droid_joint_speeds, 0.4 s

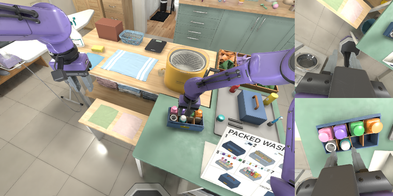R joints 126 15 19 100 -32 -43 57, 501 -199 126, 0 0 -100, -16 -99 0, 41. L joints 170 16 13 110 2 -76 40, 449 226 391, 0 -1 -100, 0 -100 1, 35. Torso joints 831. Base. Head 0 52. Camera 125 0 740, 62 0 -79, 0 -100 0

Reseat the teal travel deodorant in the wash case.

[-0.04, 0.00, -0.02, -0.01, -0.03, 0.05, -0.02, 0.56, 0.00, 0.00, 0.00, 0.00, 0.00, 0.00, 0.00, 0.63, 0.000, 0.000, 0.000, 0.000, 0.00, 0.00]
